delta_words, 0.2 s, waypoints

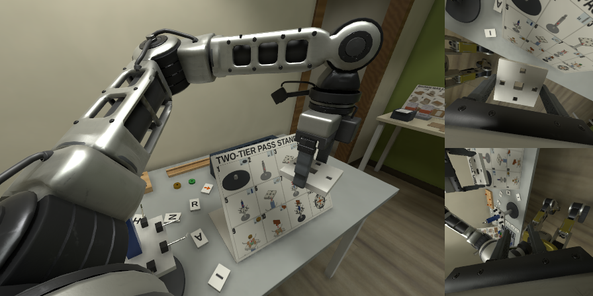R 268 142 6, -59 71 39, 59 71 -39, 36. L 175 205 282, 1 100 0, 73 0 69, 88. Base. Head 48 29. Camera 1274, 0 49 87, 100 0 0

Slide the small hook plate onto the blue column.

R right 1 tipaway 0 L right 1 tipaway 0 close 10 B450499530
